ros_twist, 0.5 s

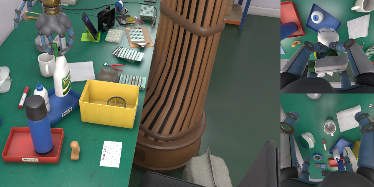R 635 -240 295, 2 0 -100, 0 100 0, 195, tips 0 -110 179, 109 0 179, 0 109 179, -109 0 179. L 687 37 296, -1 1 -100, 2 -100 -1, 15, tips 0 21 177, 9 -1 171, -1 -13 174, -32 -2 178. Camera 1136 1098 1096, -48 -57 -67, -79 60 6

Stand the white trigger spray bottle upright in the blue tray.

right_twist: {linear: {x: 0.000, y: -0.001, z: 0.000}, angular: {x: 0.00, y: 0.00, z: 0.00}}
right_gripper: {position: 0.195}
right_thumb: {thumb_x: 0.000, thumb_y: 0.000, thumb_z: 0.000}
right_index: {index_x: 0.000, index_y: 0.000, index_z: 0.000}
right_middle: {middle_x: 0.000, middle_y: 0.000, middle_z: 0.000}
right_ring: {ring_x: 0.000, ring_y: 0.000, ring_z: 0.000}
left_twist: {linear: {x: 0.012, y: -0.028, z: -0.046}, angular: {x: 0.00, y: 0.00, z: 0.00}}
left_gripper: {position: 0.000}
left_thumb: {thumb_x: 0.000, thumb_y: 0.000, thumb_z: 0.000}
left_index: {index_x: 0.002, index_y: 0.002, index_z: 0.004}
left_middle: {middle_x: -0.001, middle_y: -0.002, middle_z: 0.003}
left_ring: {ring_x: 0.002, ring_y: 0.004, ring_z: -0.001}
